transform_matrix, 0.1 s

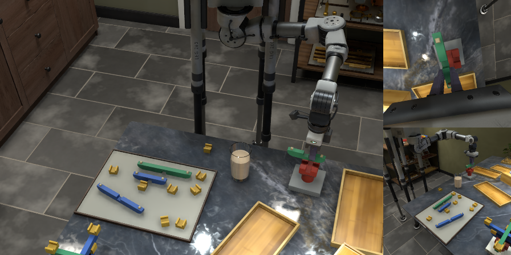R 710 254 160, 0 0 -100, -94 34 0, 15. Base. Camera 1881 -45 1358, -73 -6 -68, -5 100 -4
matrix: -0.343 -0.939 0.004 0.710 -0.939 0.343 -0.002 0.254 0.001 -0.005 -1.000 0.160; gripper: 0.015
base: 0.000 0.000 0.000

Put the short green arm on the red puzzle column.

matrix: -0.343 -0.939 0.001 0.700 -0.939 0.343 0.000 0.274 -0.001 -0.001 -1.000 0.141; gripper: 0.000
